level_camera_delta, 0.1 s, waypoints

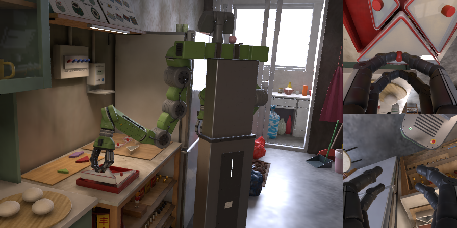R 235 506 1930, 0 100 0, -59 0 -81, 60, tips 18 -38 147, 18 37 147, -18 37 147, -18 -38 147. L -296 529 1272, -10 94 -33, 96 0 -30, 5, tips 18 9 145, 18 -12 145, -18 -5 145, -18 4 145. Base. Camera 616, 1 20 98, 100 -5 0

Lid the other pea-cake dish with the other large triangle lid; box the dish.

R500500500500500500501t500500500i500500500m500500500r500500500 L500511500501503500495t500471481i500541471m500539470r500461469 B500500500
